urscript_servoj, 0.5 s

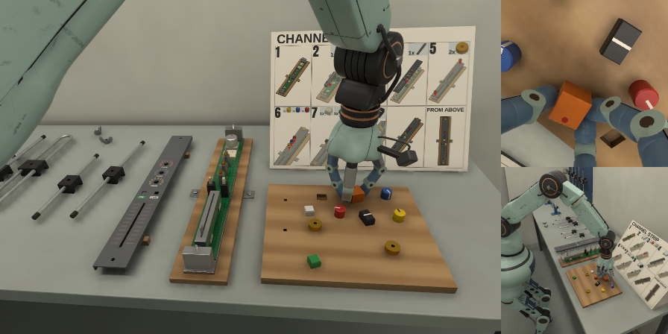R joints 21 42 92 4 40 -148, 495 -197 17, 0 0 -100, -56 83 0, 16, tips 0 -32 147, 7 4 147, -6 4 147. Torso joints 280. Base. Camera -8 -227 404, 76 34 -56, 38 -92 -5
servoj([0.3628, 0.7255, 1.6012, 0.0708, 0.6917, -2.5804])
rq_move(226)
set_thumb([0.000, -0.032, 0.147])
set_index([0.007, 0.004, 0.147])
set_middle([-0.006, 0.004, 0.147])
set_torso([0.280])
set_base([0.000, 0.000, 0.0000])

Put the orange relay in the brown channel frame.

servoj([0.3549, 0.6675, 1.6081, 0.0649, 0.7417, -2.5615])
rq_move(217)
set_thumb([0.000, -0.004, 0.135])
set_index([-0.021, -0.012, 0.121])
set_middle([0.023, -0.013, 0.121])
